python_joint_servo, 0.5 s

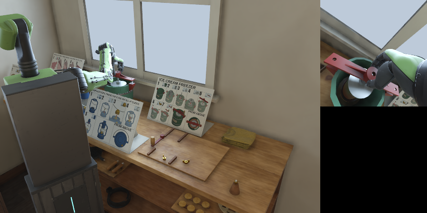R joints 58 44 52 -87 40, 570 -641 286, 2 0 -100, 29 -96 0, 38, tips 15 20 124, 24 72 125, 7 73 126, -10 43 56. Torso joints 706. Base. Camera -1040 175 918, 72 -53 -46, -60 -80 -2
arm.servo_j([1.005, 0.774, 0.913, -1.519, 0.703])
arm.gripper.move(0.038)
arm.move_thumb(0.015, 0.020, 0.124)
arm.move_index(0.024, 0.072, 0.125)
arm.move_middle(0.007, 0.073, 0.126)
arm.move_ring(-0.010, 0.043, 0.056)
torso.move(0.706)
base.move(0.000, 0.000, 0.000)

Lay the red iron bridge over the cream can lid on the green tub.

arm.servo_j([0.992, 0.778, 0.922, -1.517, 0.706])
arm.gripper.move(0.023)
arm.move_thumb(0.019, 0.057, 0.111)
arm.move_index(0.022, 0.053, 0.120)
arm.move_middle(0.005, 0.053, 0.118)
